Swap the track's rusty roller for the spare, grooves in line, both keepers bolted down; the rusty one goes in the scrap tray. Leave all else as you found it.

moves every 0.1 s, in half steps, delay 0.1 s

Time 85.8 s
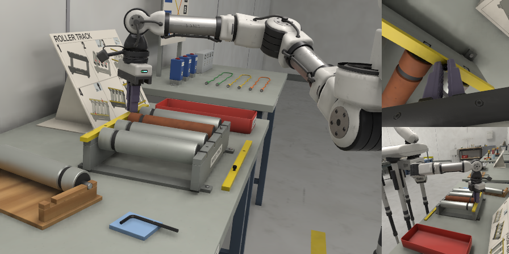C514 R468567536499600500442499582009e559510534

R500500497501390498500
R500500497500386497500
R500500497498384499500
R500500497500384500500
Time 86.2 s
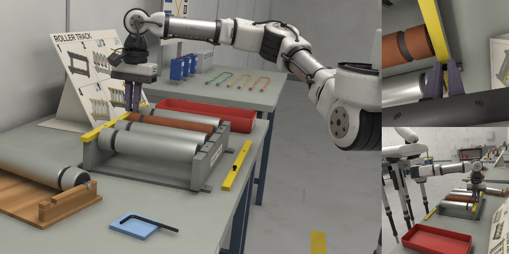C514 R468567536500600500401500517009e558514535

R500500497500386500500
R500500497501386498500
R500500497501384498500
R500500497500384500500
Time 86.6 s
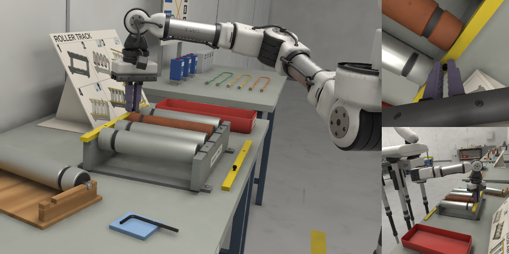C514 R468567536500600501421500438009e558517536

R500500497498386499500
R500500497500386497500
R500500497501384498500
R498500496500384500500
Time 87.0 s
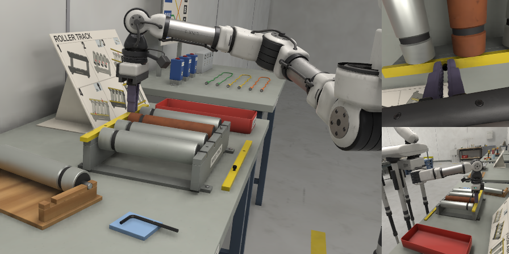C514 R468567536500600500493500400009e558520537

R498500496498386499500
R498500496498386499500
R498500496500384500500
R498500496500384500500
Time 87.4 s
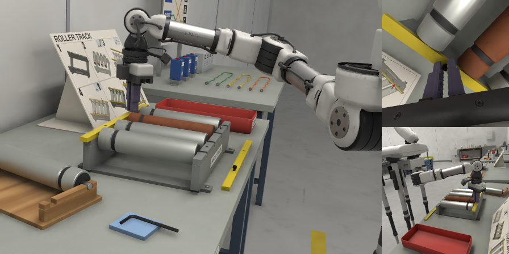C514 R468567536500600500569500428009e557523537

R498500496500384500500
R498500496500384497500
R498500496500386497500
R498500496500386500500
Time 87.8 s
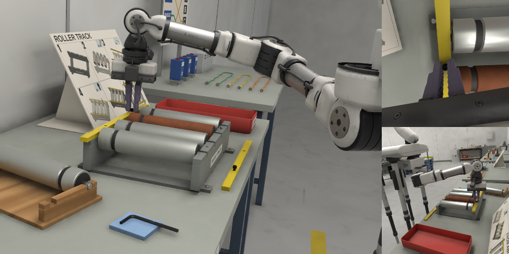C514 R468567536500600500600500504009e557525538

R498498496500384500500
R498498496500384500500
R498498496498384499500
R500498497500392497500
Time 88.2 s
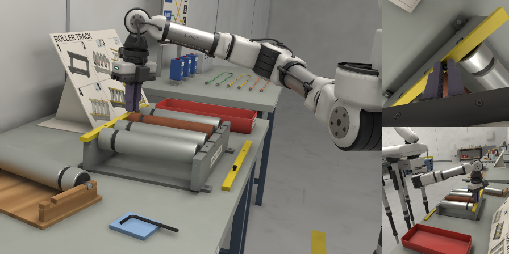C514 R468567536499600500564500577009e557526538

R500498497500432500500
R500500497500474500500
hold
hold
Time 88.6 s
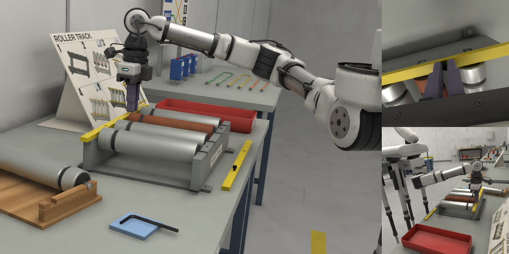C514 R468567536500600500529500596009e556527538

R500500497500500500514
R500500497500500500505
hold
hold
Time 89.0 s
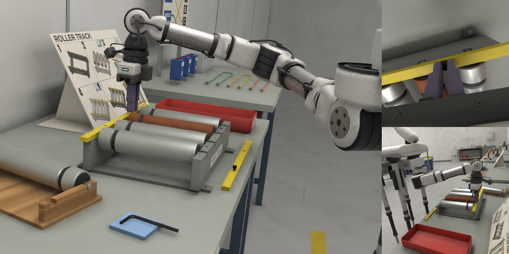C514 R468567536500600500529500596014e556527538

R500500500500506500500
R500500500500546500500e501486498
R500500500499588502500e507474498
R500498500499610502500
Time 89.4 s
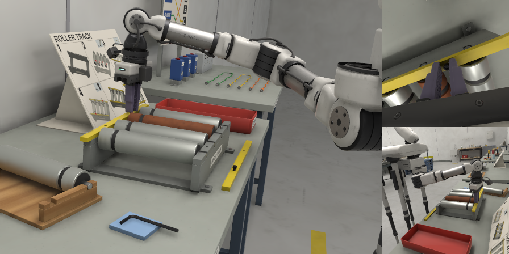C514 R468567535500600500549500587014e556526538

R500498500499614502500
R500500500499614502500
R500500500500612500500
R500500500499612502500
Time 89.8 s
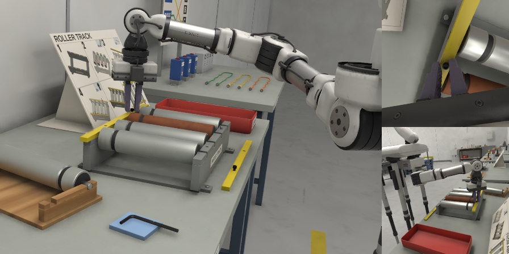C514 R468567535500600500598500522014e557522537

R500500500499614502500
R502500501499614502500
R500500500499614502500
R500500500499614502500
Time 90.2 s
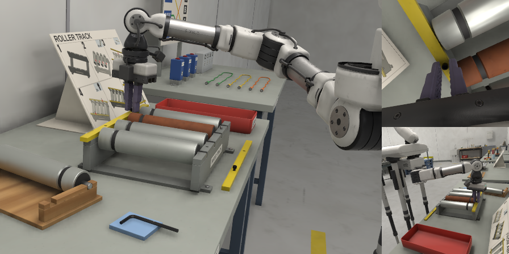C514 R468567535499600500582501442014e558520537

R500500500500614500500
R500498500500612500500e500494497
R500498500499612502500
R500502500499614502500
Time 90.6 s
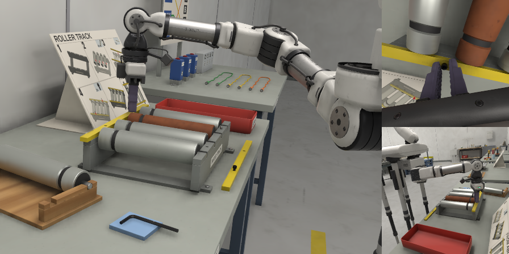C514 R468567535500600500512500401014e558517536

R500500500499614502500
R500500500500614500500
R500500500500614500500
R500500500499612502500
